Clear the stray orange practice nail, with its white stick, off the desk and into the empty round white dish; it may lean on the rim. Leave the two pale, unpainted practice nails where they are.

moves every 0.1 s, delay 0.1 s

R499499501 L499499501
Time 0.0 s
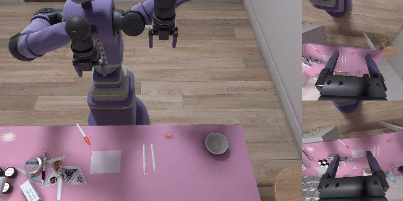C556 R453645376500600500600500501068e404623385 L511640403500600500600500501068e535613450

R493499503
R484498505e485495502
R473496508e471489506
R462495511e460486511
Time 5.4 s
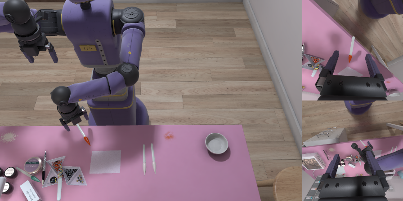C556 R413640386500600500600500501068e365612406 L431697358500600500580500560068e481651382

hold
L501499502
hold
L501502502500501500460
L499509502499501500460
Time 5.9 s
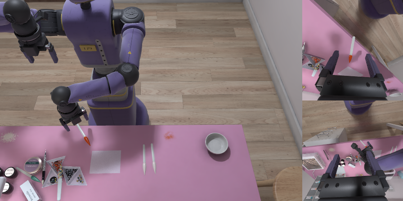C556 R413640386500600500600500501068e365612406 L430698358500600501581500559068e481651383

L498515502499501500460
L500516502500502500461
L501514501
L502512501
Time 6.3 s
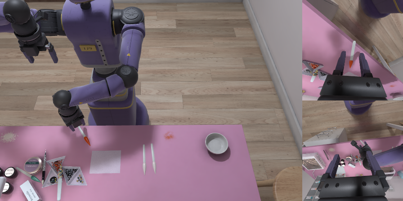C556 R413640386500600500600500501068e365612406 L430705358500600500582500558023e480655383

L501510502499501500500
L501507502
L501504502
hold
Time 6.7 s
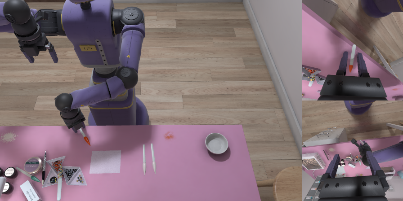C556 R413640386500600500600500501068e365612406 L430708358500600499582500557023e480657384

hold
L501500502500500500477
hold
hold
hold
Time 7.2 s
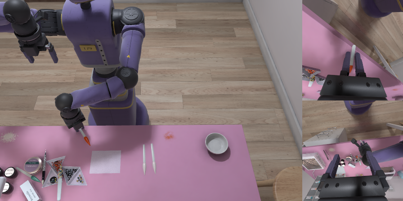C556 R413640386500600500600500501068e365612406 L430708358500600499582500557008e480657384

hold
hold
L503491501
L507480501
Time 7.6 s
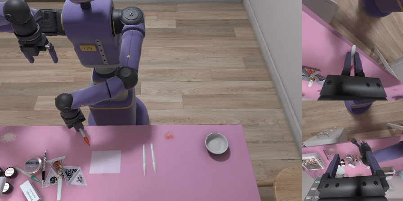C556 R413640386500600500600500501068e365612406 L430707358500600499582500557008e480656383

L516472500502503499500
L527467500504508498500e517481497
L538468501505511498500e527480499
L545471502505512497500
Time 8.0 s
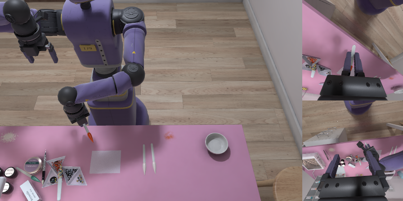C556 R413640386500600500600500501068e365612406 L439695358502600502587497550008e486651382

L549477499506513496500
L552484497506514495500
L553489498505513495500e528487508
L554491499505513495500e529482511
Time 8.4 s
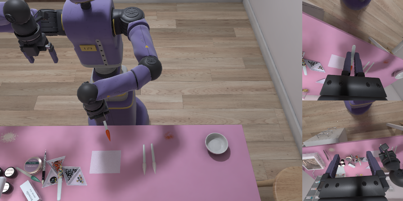C556 R413640386500600500600500501068e365612406 L463686356509599510595488529008e504643386

L554493499505513495500e526485512
L553495497504513494500e521492511
L553495496504513494500e518494511
L553495497504513494500e516492510
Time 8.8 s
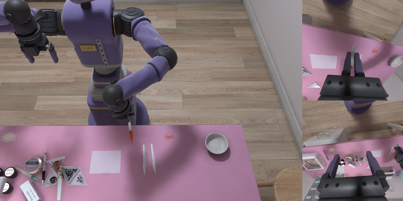C556 R413640386500600500600500501068e365612406 L487684355519597514598480508008e515638391

L554496497503513494500e515494510
L554497496503513494500e514498511
L553497497503514493500e512499510
L552498498502514493500e512499511
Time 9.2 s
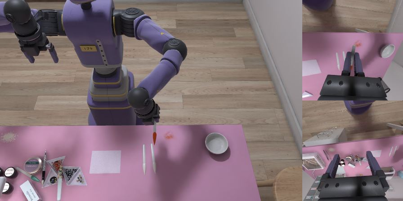C556 R413640386500600500600500501068e365612406 L510682353530595514595472487008e523637397

L552500499502513493500e511500510
L552503499502513493500
L553505500501513493500
L553506500501513493500
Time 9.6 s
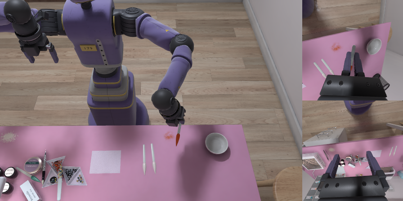C556 R413640386500600500600500501068e365612406 L534684352540591509588464468008e529637403

L551506498501513493500
L546507496501512493500
L533506497500509495500
L520504500500505497500
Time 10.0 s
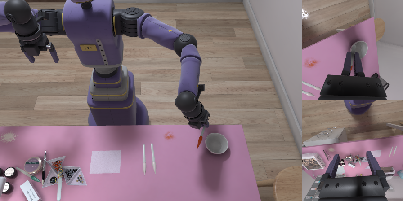C556 R413640386500600500600500501068e365612406 L553687351548587503578458454008e531640406

L511501501500503498500
L505500502
L501500502499501499500
hold
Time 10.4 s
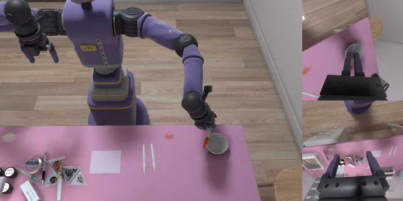C556 R413640386500600500600500501068e365612406 L557688350550586501576457451008e532641406

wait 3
L499498502
L498498503
L498498503
hold
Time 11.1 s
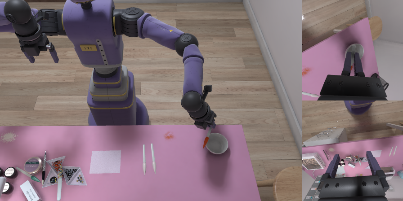C556 R413640386500600500600500501068e365612406 L557688351550586501576457451008e532640407

hold
L507499503502500499500
L516500504504500498500
L521503505504500498500
L521506506504500497500
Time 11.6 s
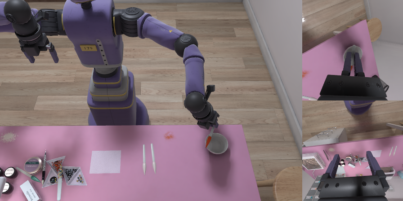C556 R413640386500600500600500501068e365612406 L562689352551586505575458450008e531641405

L516510505504500497500
L510514504503500497500
L504514503502500498500
L501511503
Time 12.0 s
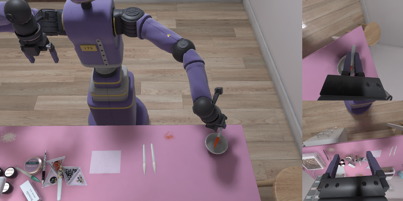C556 R413640386500600500600500501068e365612406 L568693353554583509574458448008e529644403

L499508503
L498505502
L498501502
hold
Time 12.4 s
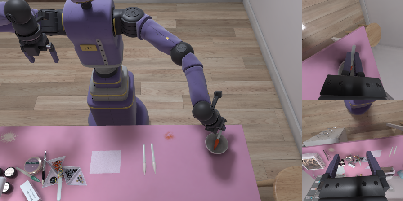C556 R413640386500600500600500501068e365612406 L569698353555583510574458447008e528646402

hold
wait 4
L498499503
hold
hold
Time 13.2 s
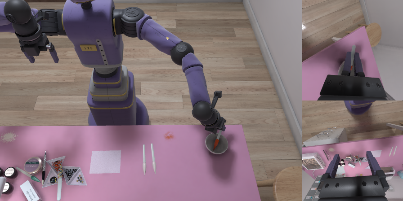C556 R413640386500600500600500501068e365612406 L569698353555583510574458447008e529646403

hold
L499498502500500500514
L499498502500500500512
hold
L498499502
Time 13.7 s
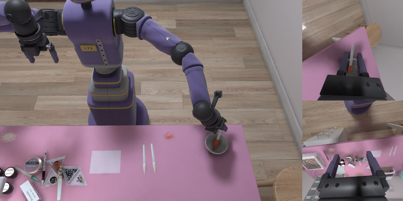C556 R413640386500600500600500501068e365612406 L569698353555583510574458447022e528646402

L497495502500500500506
L495488501
L493480501499500500520
L492473501
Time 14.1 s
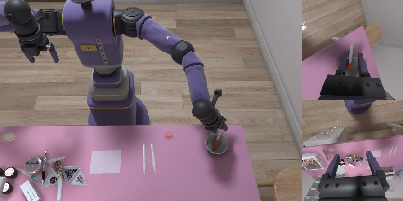C556 R413640386500600500600500501068e365612406 L567693353554583510574458447040e529644403

L492468501500500499514
L493467501
L495470501500500500515
L497475501e495488494
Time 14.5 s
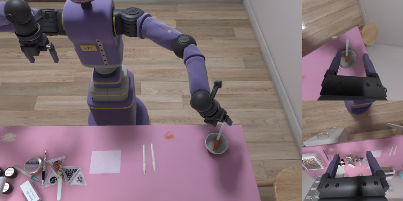C556 R413640386500600500600500501068e365612406 L565680353555583509574457447067e530639404

L498483502
L498492502
hold
hold
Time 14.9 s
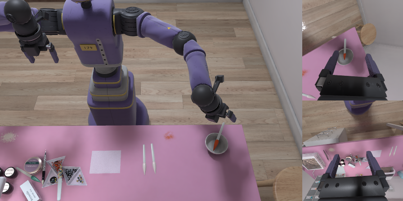C556 R413640386500600500600500501068e365612406 L564675352555583510574458447068e529636404

L499499502
hold
hold
hold
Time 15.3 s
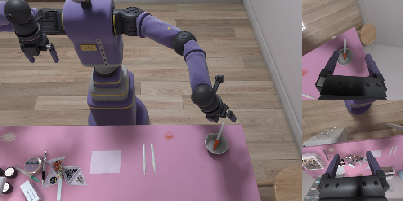C556 R413640386500600500600500501068e365612406 L565675352555583510574458447068e530636404

hold
hold
hold
hold
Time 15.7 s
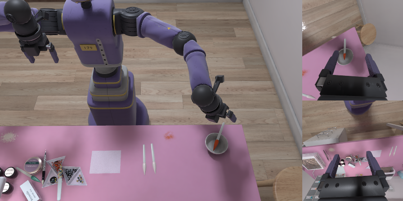C556 R413640386500600500600500501068e365612406 L565675352555583510574458447068e530636404

done
